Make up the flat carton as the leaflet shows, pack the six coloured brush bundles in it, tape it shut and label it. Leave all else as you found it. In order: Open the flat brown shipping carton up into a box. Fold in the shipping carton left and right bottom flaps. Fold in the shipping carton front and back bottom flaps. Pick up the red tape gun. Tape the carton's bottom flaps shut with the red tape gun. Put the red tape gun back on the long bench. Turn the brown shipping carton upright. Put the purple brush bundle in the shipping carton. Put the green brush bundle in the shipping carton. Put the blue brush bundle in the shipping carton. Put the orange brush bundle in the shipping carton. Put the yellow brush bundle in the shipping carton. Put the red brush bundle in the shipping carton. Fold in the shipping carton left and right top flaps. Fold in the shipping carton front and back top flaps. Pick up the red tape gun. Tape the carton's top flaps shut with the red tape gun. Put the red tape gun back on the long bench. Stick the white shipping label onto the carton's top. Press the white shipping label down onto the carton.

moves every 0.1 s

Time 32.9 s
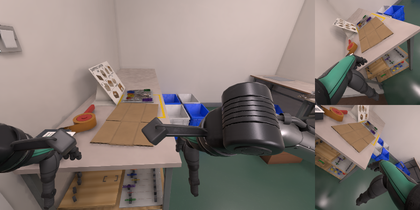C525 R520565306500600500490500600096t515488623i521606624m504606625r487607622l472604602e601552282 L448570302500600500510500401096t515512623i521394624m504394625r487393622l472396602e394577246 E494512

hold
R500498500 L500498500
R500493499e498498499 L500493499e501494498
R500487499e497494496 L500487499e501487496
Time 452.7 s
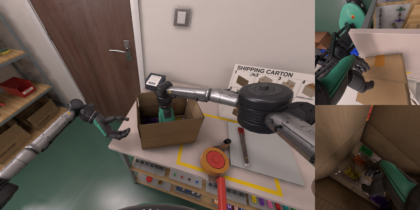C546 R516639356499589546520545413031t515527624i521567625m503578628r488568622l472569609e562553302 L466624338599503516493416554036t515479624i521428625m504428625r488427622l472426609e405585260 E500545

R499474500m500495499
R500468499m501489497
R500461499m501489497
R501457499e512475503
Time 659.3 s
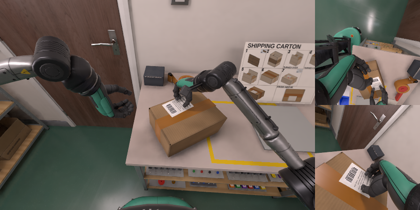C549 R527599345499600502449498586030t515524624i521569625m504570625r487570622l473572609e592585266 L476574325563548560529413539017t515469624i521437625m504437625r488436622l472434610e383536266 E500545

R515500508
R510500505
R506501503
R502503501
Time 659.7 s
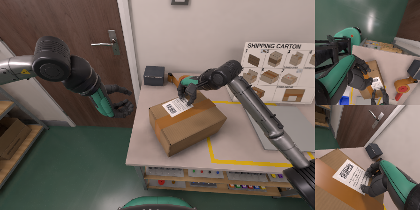C549 R531599347499600502449498586030t515524624i521569625m504570625r487570622l473572609e594584265 L476574325563548560529413539017t515469624i521437625m504437625r488436622l472434610e383536266 E500545

R501504500
R500505500
R500504500
R499504500
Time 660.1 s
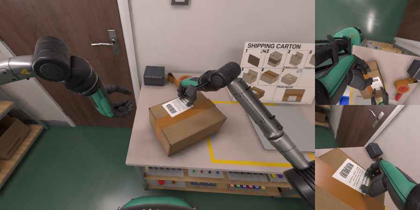C549 R531600347499600502449498586030t515524624i521569625m504570625r487570622l473572609e594584265 L476574325563548561529413539017t515469624i521437625m504437625r488436622l472434610e383536266 E500545

R500504500t500501500
hold
R500504500
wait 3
R500501500
R500498500
R500492500
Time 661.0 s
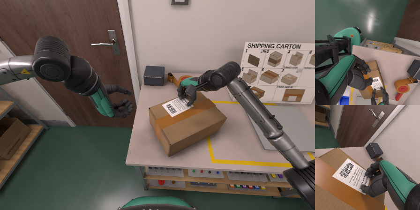C549 R531600347499600502449498586030t515524624i521569625m504570625r487570622l473572609e594584265 L476574325563548560529413539017t515469624i521437625m504437625r488436622l472434610e383536266 E500545

R500488500
R500491499
R500496499
hold
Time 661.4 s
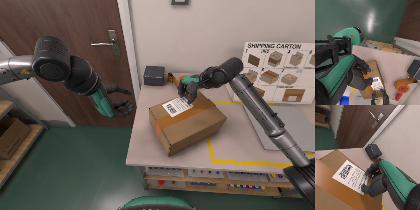C549 R531597347499600502449498586030t515525624i521569625m504570625r487570622l473572609e594583266 L476574325563548561529413539017t515469624i521437625m504437625r488436622l472434610e383536266 E500545

hold
hold
hold
R504490499502501501500t500493500i500506500m500506500r500506500l500506500 L498499501t500506500i500494500m500494500r500494500l500494500
R509480497503502501500t500488500i500512500m500512500r500512500l500509500 L496499502t500512500i500488500m500488500r500490500l500489500
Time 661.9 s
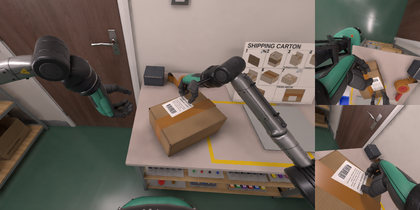C549 R532594346498600504449496586036t515522624i521572625m504573625r487573622l473575609e594583266 L476574325563548560529413539022t515472624i521435625m504434625r488434622l472431610e383536266 E500545

R514475496503503501500t500483500i500516500m500516500r500514500l500516500 L495498502t500516500i500483500m500484500r500489500l500485500
R517474495503503501500t500482500i500517500m500517500r500516500l500514499 L495498502t500518500i500482500m500482500r500486500l500483500
R519476494503504501500t500481500i500517500m500517500r500517500l500514497 L495499502t500518500i500482500m500482500r500485500l500484498
R520478493504505502500t500482499i500516500m500518500r500518500l501511495 L495499503t500519500i500483500m500482500r500482500l501485496
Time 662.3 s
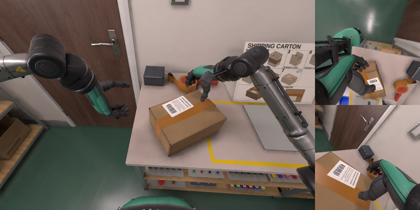C549 R539584345497600509454491588080t515499625i521594626m504594625r487594622l473592608e599581264 L474574326563548560529413539066t515493624i521412626m504412625r488416622l472411609e382536264 E500545

R521480491505506503500t500482497i500517497m500518498r500519498l500515492 L495498502t500518500i500483500m500482500r500479499l500486494
R523480488506506502500t500483494i500517494m500518495r500517495l499517490 L495498502t500516499i500488500m500484500r500483499l500487494
R525481485506506502500t500484493i500516491m500515493r500514493l499519488 L495498502i500491499
R528482483505506502500t501483490i500517489m500514491r500518488l498518486 L495498502r500493500
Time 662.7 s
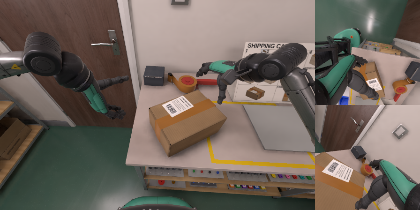C549 R549576340495598518463481591096t515479618i521615619m504615620r487614616l473610598e606579256 L472573327563548560529413539096t515511623i521396625m503394626r488396621l472396602e381536263 E500545

R531482481505506502500t499483487i500514489m500517487r500518487l497517484 L495498502r500496500
R533482479505506502500t499489491i500512490m500512491 L495498502
R535484477505506502500t500495495m500508494 L495499502
R536485476505507502500t500498497i500504497m500503498l499503497 L495499502
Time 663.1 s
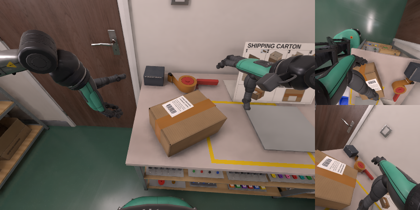C549 R563569331493596527472473592096t515465608i521629607m504629609r487630605l470624585e612578242 L470572328563548560529413539096t515512623i521396625m503394626r488393621l472395602e380535262 E500545

R538486474505507502500 L495499502
R539488475505506502500 L495498502
R526493484
R511498495
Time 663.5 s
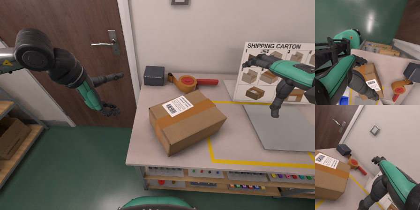C549 R576564323493594533478466592096t515464606i521630607m504630609r487630605l469625583e609583228 L468572328563548561529413539096t515512623i521396625m503394625r488393621l472395602e380535261 E500545

L500500501
hold
R500500500
hold
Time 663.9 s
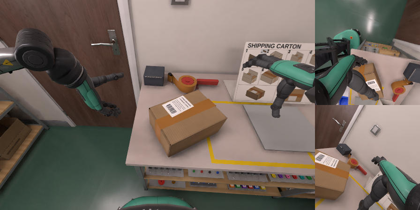C549 R576564323493594532478467592096t515464606i521630607m504630609r487630605l469625583e609583227 L468572328563548560529413539096t515512623i521396625m503394625r488393621l472395602e380535261 E500545

hold
hold
hold
hold
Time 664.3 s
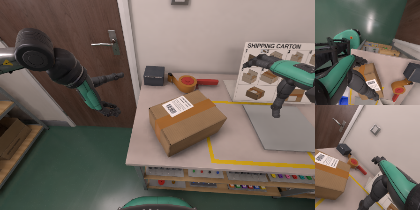C549 R576564323493594532478467592096t515464606i521630607m504630609r487630605l469625583e609583228 L468572328563548560529413539096t515512623i521396625m503394625r488393621l472395602e380535261 E500545

hold
hold
hold
hold
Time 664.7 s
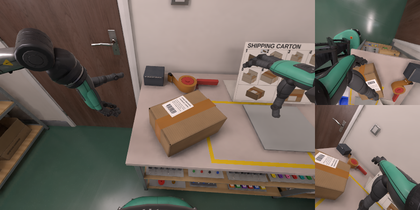C549 R576564323493594532478467592096t515464606i521630607m504630609r487630605l469625583e609583228 L468572328563548560529413539096t515512623i521396625m503394625r488393621l472395602e380535261 E500545

hold
hold
hold
hold
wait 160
done
